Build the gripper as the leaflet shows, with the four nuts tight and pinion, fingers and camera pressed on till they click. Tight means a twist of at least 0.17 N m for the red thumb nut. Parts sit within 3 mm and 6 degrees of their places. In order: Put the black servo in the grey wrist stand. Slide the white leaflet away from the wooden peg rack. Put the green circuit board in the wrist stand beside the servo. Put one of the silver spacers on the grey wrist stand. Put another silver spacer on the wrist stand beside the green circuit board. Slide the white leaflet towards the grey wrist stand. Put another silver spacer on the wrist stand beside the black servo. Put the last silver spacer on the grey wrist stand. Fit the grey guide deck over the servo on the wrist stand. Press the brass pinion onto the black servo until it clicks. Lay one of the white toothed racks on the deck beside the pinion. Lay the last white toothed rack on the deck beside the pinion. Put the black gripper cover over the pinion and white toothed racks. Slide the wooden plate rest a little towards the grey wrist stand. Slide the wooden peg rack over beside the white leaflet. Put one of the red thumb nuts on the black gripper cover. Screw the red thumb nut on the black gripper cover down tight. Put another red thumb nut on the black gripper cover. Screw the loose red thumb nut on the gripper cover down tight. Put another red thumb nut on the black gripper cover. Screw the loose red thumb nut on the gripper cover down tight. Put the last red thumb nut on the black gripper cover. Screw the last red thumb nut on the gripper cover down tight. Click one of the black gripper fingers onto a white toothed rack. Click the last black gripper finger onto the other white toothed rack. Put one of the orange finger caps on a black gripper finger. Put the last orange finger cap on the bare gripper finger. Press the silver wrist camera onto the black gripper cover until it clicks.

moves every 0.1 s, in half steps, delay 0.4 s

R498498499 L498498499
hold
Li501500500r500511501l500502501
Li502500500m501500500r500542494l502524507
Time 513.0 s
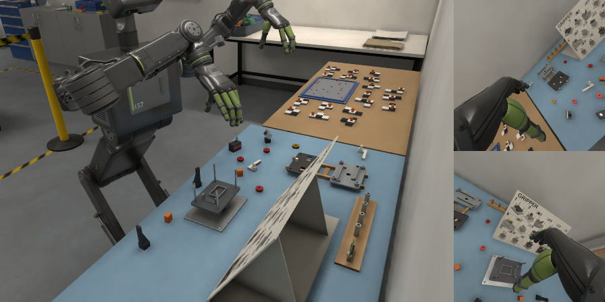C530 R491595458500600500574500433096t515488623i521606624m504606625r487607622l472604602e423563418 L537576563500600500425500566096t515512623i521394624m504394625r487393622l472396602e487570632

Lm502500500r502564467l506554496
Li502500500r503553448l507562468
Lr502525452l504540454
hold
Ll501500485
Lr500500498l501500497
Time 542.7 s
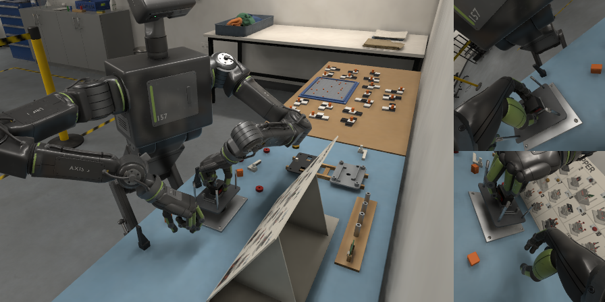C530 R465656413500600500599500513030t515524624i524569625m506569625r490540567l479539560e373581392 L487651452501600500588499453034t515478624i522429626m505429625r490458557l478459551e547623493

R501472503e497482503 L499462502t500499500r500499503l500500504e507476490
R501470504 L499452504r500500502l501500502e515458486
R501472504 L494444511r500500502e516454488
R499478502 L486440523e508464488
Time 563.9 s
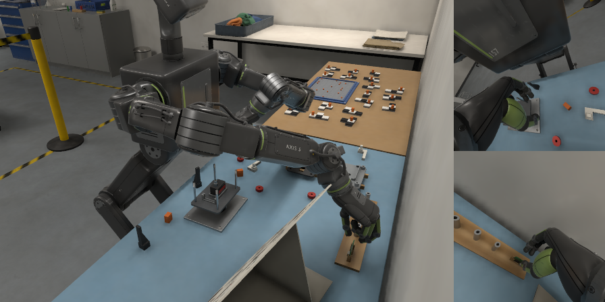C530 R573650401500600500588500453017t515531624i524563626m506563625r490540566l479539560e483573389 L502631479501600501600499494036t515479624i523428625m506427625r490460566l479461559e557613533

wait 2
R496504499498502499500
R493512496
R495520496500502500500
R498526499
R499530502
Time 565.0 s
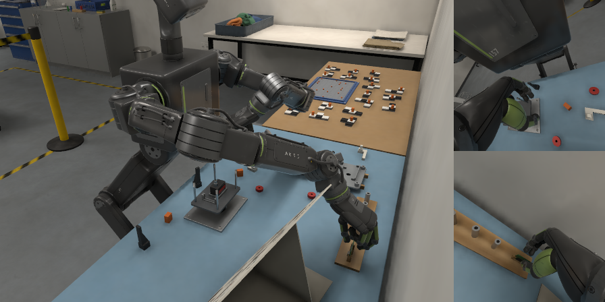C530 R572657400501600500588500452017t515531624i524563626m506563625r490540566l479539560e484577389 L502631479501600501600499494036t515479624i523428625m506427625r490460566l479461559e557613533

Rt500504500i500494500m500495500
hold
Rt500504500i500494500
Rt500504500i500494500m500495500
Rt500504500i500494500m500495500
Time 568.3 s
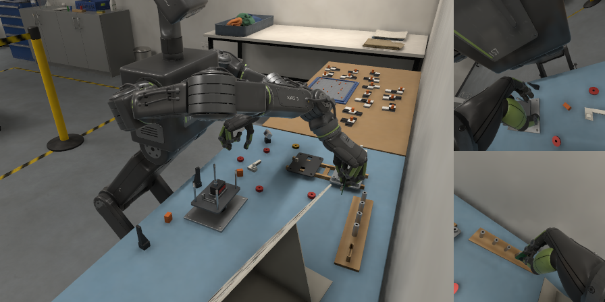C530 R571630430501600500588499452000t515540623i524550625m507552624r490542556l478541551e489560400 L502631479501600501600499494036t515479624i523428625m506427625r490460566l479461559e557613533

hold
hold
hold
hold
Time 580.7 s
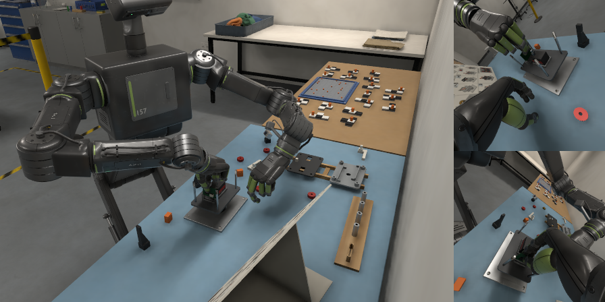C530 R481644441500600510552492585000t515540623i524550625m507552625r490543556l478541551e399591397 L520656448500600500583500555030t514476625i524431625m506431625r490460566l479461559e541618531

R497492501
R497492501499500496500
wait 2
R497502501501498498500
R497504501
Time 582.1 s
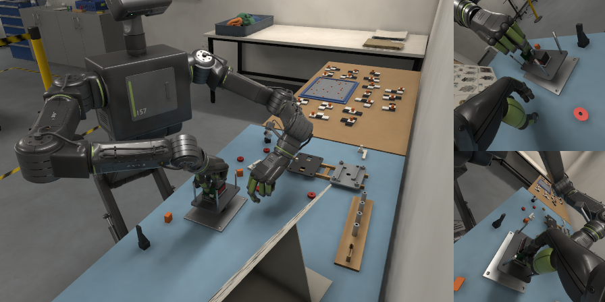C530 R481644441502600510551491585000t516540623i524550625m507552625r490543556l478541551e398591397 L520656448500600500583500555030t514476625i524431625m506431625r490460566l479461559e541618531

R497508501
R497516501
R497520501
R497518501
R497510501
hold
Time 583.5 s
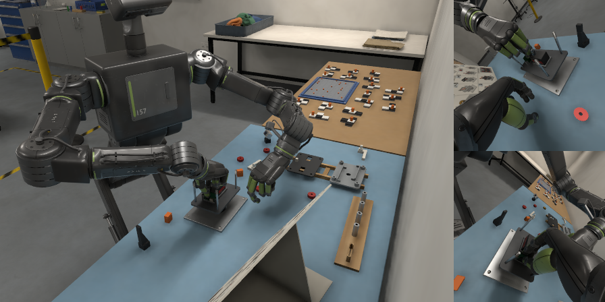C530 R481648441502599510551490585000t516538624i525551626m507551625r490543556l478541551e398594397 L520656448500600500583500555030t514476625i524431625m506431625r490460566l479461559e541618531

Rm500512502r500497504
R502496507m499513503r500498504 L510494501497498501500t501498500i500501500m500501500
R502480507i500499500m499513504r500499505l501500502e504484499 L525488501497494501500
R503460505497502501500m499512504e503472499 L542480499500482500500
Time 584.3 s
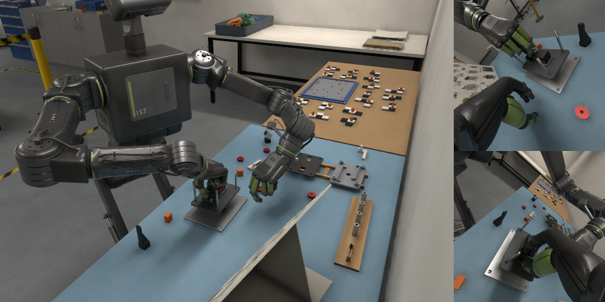C530 R481645441502599510551490585015t515533624i524561625m505565625r490540564l478539557e398591397 L524654447500600499581501558027t515474625i524432625m506432625r490460566l479461559e542616533

R527482448496520501500e506484502 L582478492501440498500
R533510441496524501500 L588482492500440500500
R537536436496526501500 L593486491500440500500
R534554439495526503500 L595494492501438498500
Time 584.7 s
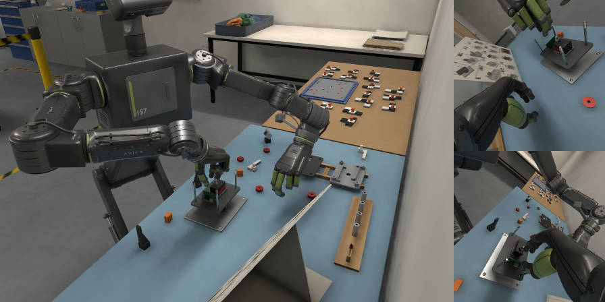C530 R483633438503600507559493581028t515526625i524568625m506571626r490540566l479539559e398584397 L540648446499600500556500583027t515474625i524432625m506432625r490460566l479461559e544612537

R527562448495526503500 L591500491501438498500
R521560460496522501500e511518504 L584506493501442498500
R515552473496518501500 L576510492501444498500
R510540480496514499500 L569510493499448497500
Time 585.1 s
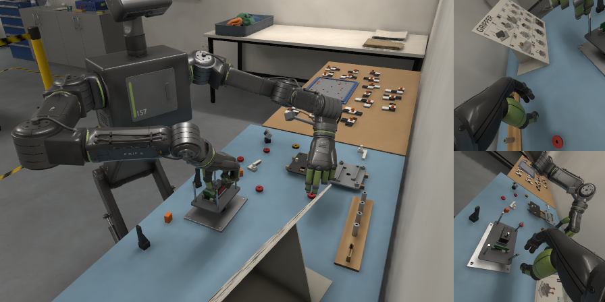C530 R491637424502600504573496568030t515525625i524570625m507570626r490540566l479539560e401586397 L560645445499600500512500599027t515474625i524432625m506432625r490460566l479461559e545610538

R504534487498508499500 L561514494499456497500
R503520490498504499500 L552514495501468498500
R502514494 L539512496501480498500
R501510496498502499500 L528510498501488498500
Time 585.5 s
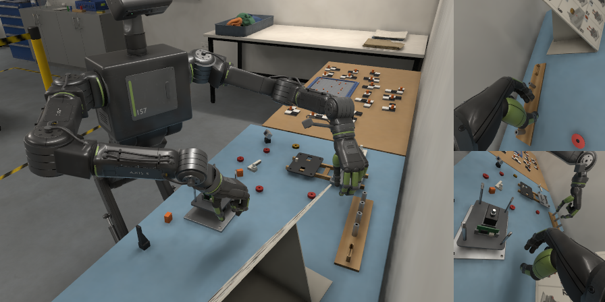C530 R496650416501600501583499556030t515525625i524570625m507570626r490540566l479539560e403590398 L579647443499600500468500595027t515474625i524432625m506432625r490460566l479461559e545608535

R499506497 L517506499500494500500
L511502499500496500500
L506500500
hold
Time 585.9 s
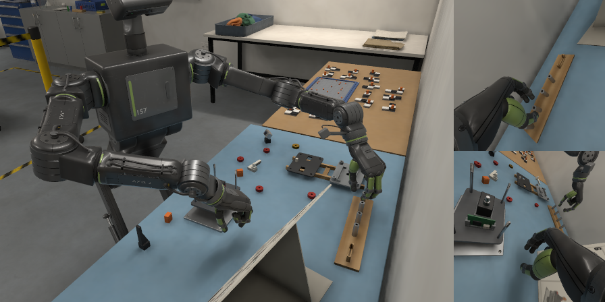C530 R497655414501600500584499554030t515525625i524570625m507570626r490540566l479539560e404592399 L591650442500600500448500586027t515474625i524432625m506432625r490460566l479461559e544608530

L498498499
hold
hold
hold
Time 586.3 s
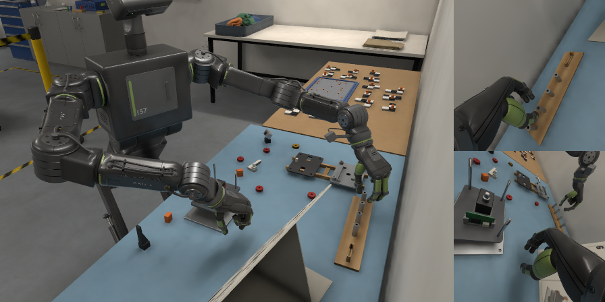C530 R497656413501600500585500553030t515525625i524570625m507570626r490540566l479539560e404592399 L594651442499600500446500584027t515474625i524432625m506432625r490460566l479461559e544608529

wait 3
L491504503
L486512504
L489520503501500498500
L495526503
L496530501
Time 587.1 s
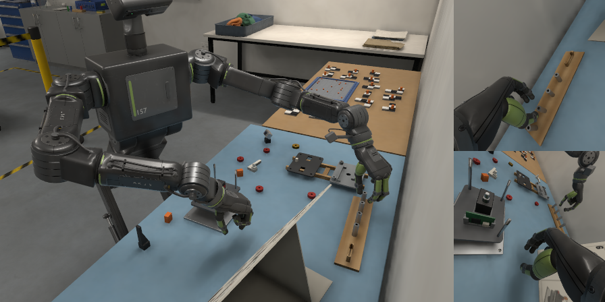C530 R497656413501600500585499553030t515525625i524570625m507570626r490540566l479539560e404592399 L593652442499600500446500584027t515474625i524432625m506432625r490460566l479461559e544609529

L496528499
L498516499
L497502501
R497498501
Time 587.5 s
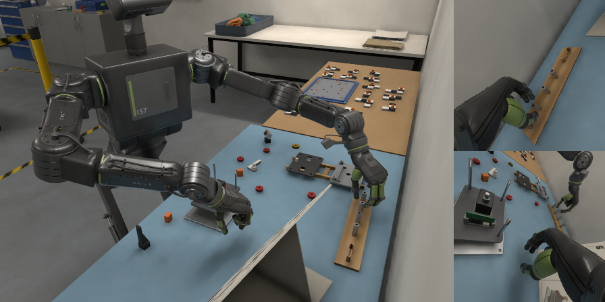C530 R497655413501600500585499553030t515525625i524570625m507570626r490540566l479539560e404592399 L592657443500600500446500584027t515474625i524432625m506432625r490460566l479461559e543611530

hold
hold
Lt500494500i500504500m500505500
hold
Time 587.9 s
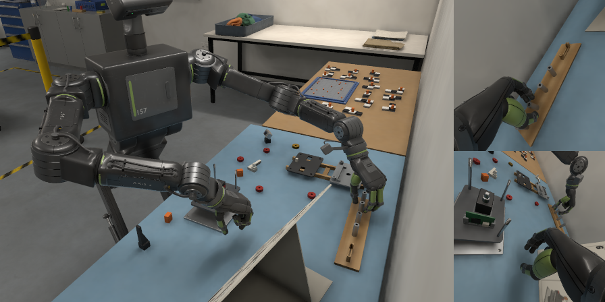C530 R497656413501600500585499553030t515525625i524570625m507570626r490540566l479539560e404592399 L592660443500600500446500584027t515474625i524432625m506432625r490460566l479461559e543612530

Li500504500m500506500
Lt500495500i500504500m500506500
Lt500495500i500504500m500506500
Lt500495500i500504500m500506500
Lt500495500i500505500m500506500
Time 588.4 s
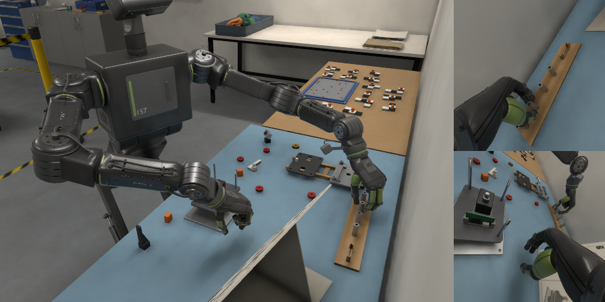C530 R497656413501600500585499553030t515525625i524570625m507570626r490540566l479539560e404592399 L592660443500600500446500584017t515469625i524436625m506437626r490460566l479461559e543612530

Lt499495499i500505500m500506499
Lt499500499i500505500m500501499
Lt500493498i499502499m500503498
Lt501487496i499503498m499505497r500500498l500500498
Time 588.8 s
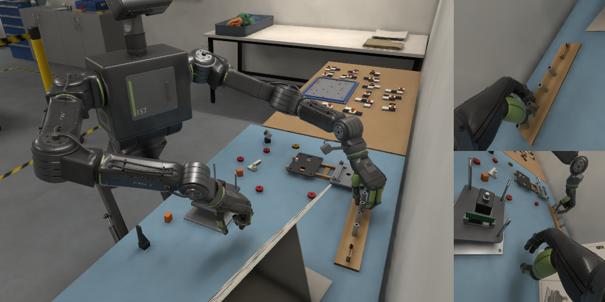C530 R497656413501600500585499553030t515525625i524570625m507570626r490540566l479539560e404592399 L592660443500600500446500584007t516464625i524440625m507443626r490460566l479461559e543612530

Lt502484495i499503498m499506497r500500497l501500497
Lt502489497m499506498
Lr500500497l501499497
Lt501491497i498506498r500500497
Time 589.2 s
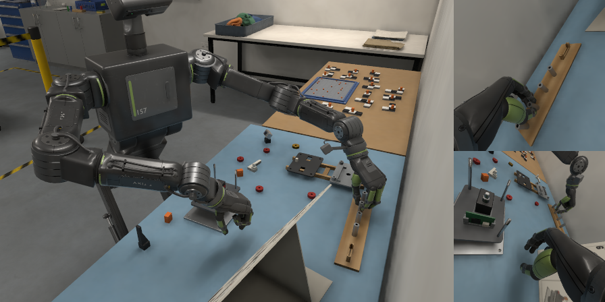C530 R497656413501600500585499553030t515525625i524570625m507570626r490540566l479539560e404592399 L592660443500600500446500584005t515463625i524442625m507444625r490460565l479461559e543612530

Lm500504498l500500498
Lr500500497l500500498
L498488499
L498470499r500499497l500499498
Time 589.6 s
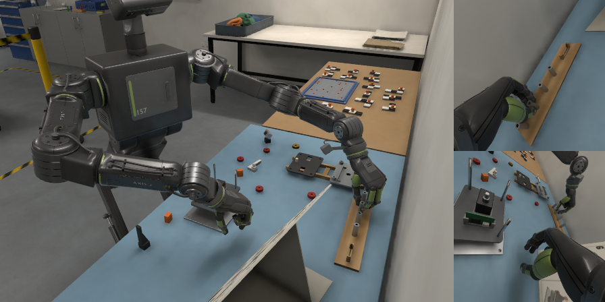C530 R497656413501600500585499553030t515525625i524570625m507570626r490540566l479539560e404592399 L592660443500600500446500584004t516462624i524441625m506446625r490460561l479460555e543612530

L493452502
L486442504e512474510
L468438507500496500500t500490497r499499499l500499498e513474519
L442434511500494500500e509484530
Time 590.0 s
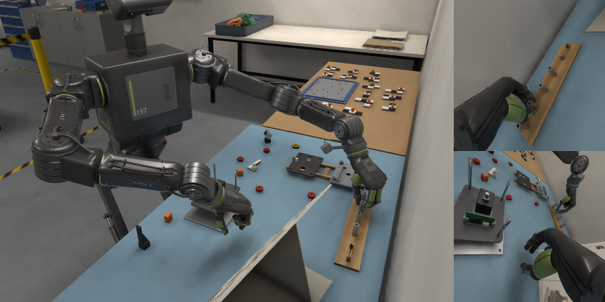C530 R497656413501600500585500553030t515525625i524570625m507570626r490540566l479539560e404592399 L592657443500600500446500584004t516462624i524441625m506445625r490460559l479460553e543611530

L418440514498492499500
L405452516500488500500t500488496i499507498m500505498r500499499
L400460519500486500500t500487495i499508497
L396466518500488500500t500486495m500506497r500499499
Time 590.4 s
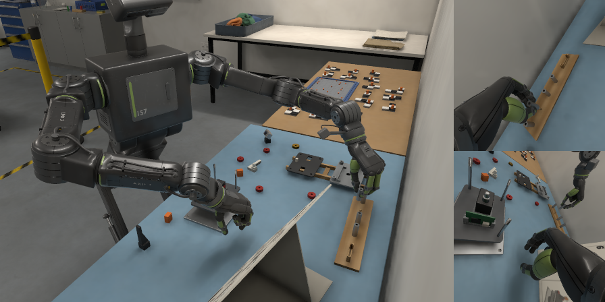C530 R497656413501600500585499553030t515525625i524570625m507570626r490540566l479539560e404593398 L585645444501600499444501583004t516462624i524441625m506445625r490458557l478459551e545607535

L394470517500488500500
L394474517499488502500
L393476519499490502500t501487495
L392478518502490501500
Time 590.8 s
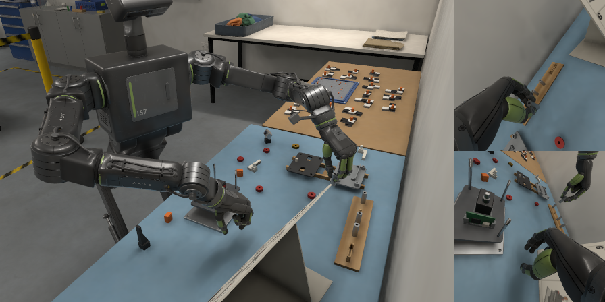C530 R497656413501600500585499553030t515525625i524570625m507570626r490540566l479539560e404593398 L564636447502600498437502578003t515461624i524441625m506445625r490458556l478458551e546606541

L392480516502488501500
R498498499 L392480516500488500500i497510497m500502499e493498448
L390482518500488500500e495486442
L392486518500488500500e497466436
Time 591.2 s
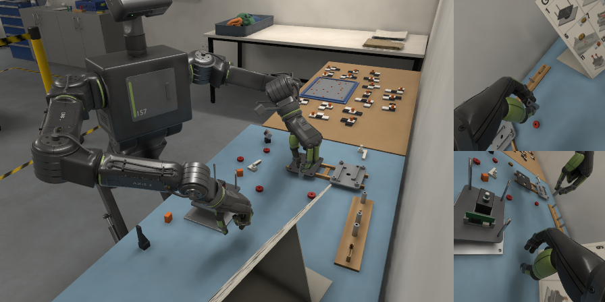C530 R497656413501600500585499553030t515525625i524570625m507570626r490540566l479539560e404593399 L541631451502600498431503572001t515460624i525441625m506447624r490457556l478458551e546607539

L400490517502490501500e493458431
L414494515503492499500t502489496e490454432
L427498511e487458441
L445504510502496501500e490468457
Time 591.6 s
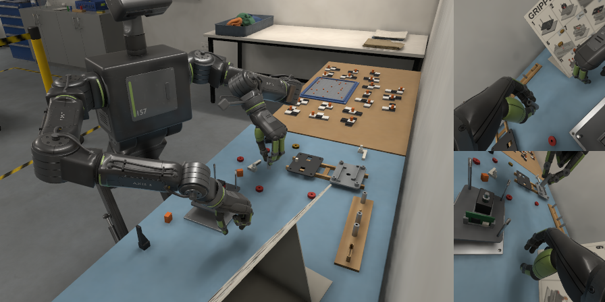C530 R497656413501600500585499553030t515525625i524570625m507570626r490540566l479539560e404593399 L518627454503600497424504565001t515460623i524440626m506448624r490457556l478458551e545603527

L462508507e491478470
L477512505t502491497i498510496m501500500e495488484
L489512503t501494498i498509497m501499501e499490496
L495508503e500490500
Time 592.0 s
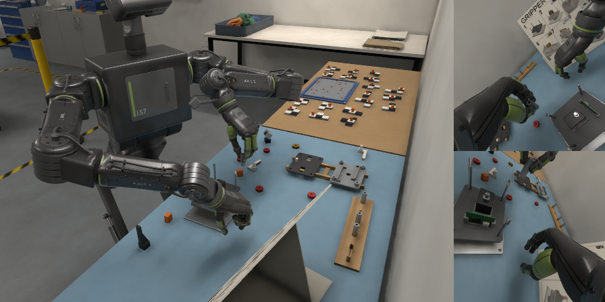C530 R497655413501600500585499553030t515525625i524570625m507570626r490540566l479539560e404592399 L502627457504600497421504561001t515460624i524440626m506448624r490457556l478458551e543594515

L497502501t501493498e503490503
hold
hold
hold
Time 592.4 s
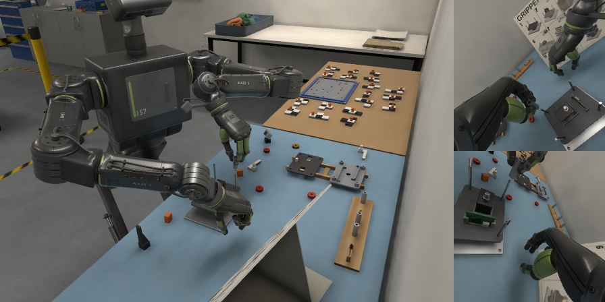C530 R497656413501600500585499553030t515525625i524570625m507570626r490540566l479539560e404593399 L499630457503600498421504561002t515461624i524440626m506447625r490457556l478458551e542592513

Lt501492497i498510496
Lt501491497
hold
hold
L499502504498500499500e503496505
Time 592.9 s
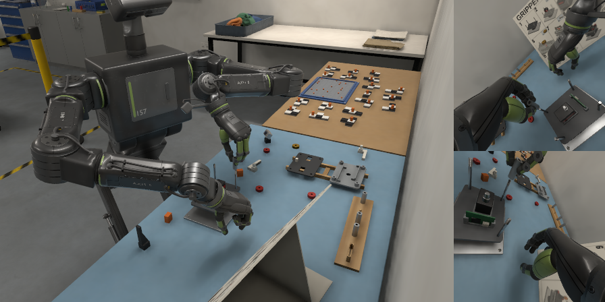C530 R497656413501600500585499553030t515525625i524570625m507570626r490540566l479539560e404593399 L499630457503600498421504561002t515461624i524440626m506447625r490457556l478458551e542591513

L498504506494500498500e504490508
L500504506494500498500e502488507
Re504498501 L500504506496500499500e503490505
L499502504496500499500e503486505
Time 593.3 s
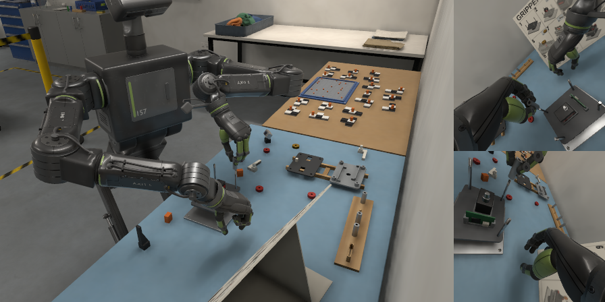C530 R497656413501600500585499553030t515525625i524570625m507570626r490540566l479539560e404593399 L499631457503600497421504561002t515461624i525441625m506447625r490457556l478458551e542591513

L499502502e503484505
L499506502e499488502
L498502499e500488500
L497502501
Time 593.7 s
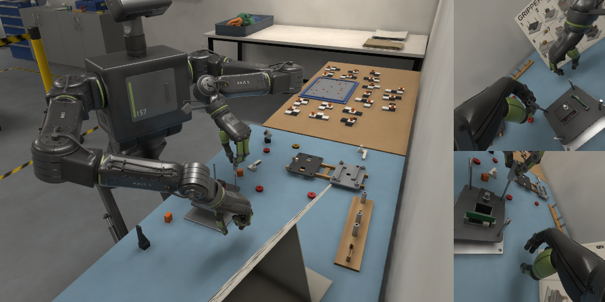C530 R497655413501600500585499553030t515525625i524570625m507570626r490540566l479539560e405592399 L500632458504600494421507561002t515461624i525441625m506447625r490457556l478458551e543588515

hold
hold
hold
hold
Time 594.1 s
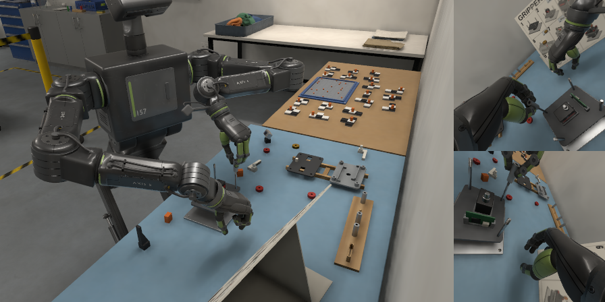C530 R497656413501600500585499553030t515525625i524570625m507570626r490540566l479539560e405592399 L500633458504600493421507561002t515461624i525441625m506447625r490457556l478458551e543586515

hold
Lt503491497
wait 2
L499510502e501492503
L499524502t501493498i498509497m500499501e498488499
L497534501e501502498
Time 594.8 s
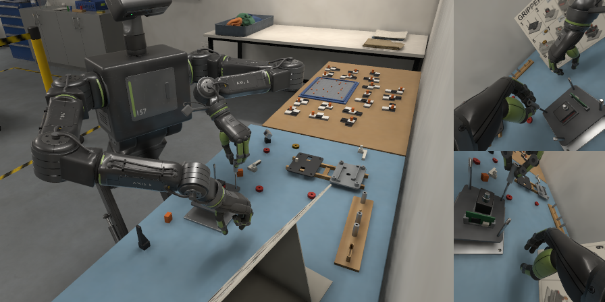C530 R497656413501600500585499553030t515525625i524570625m507570626r490540566l479539560e405592399 L500633458504600494421507561002t516461624i525440625m506447625r490457556l478458551e543586515

L498538499e499518496
Re502504501 L497542501e499524497
L497542501
L497534501
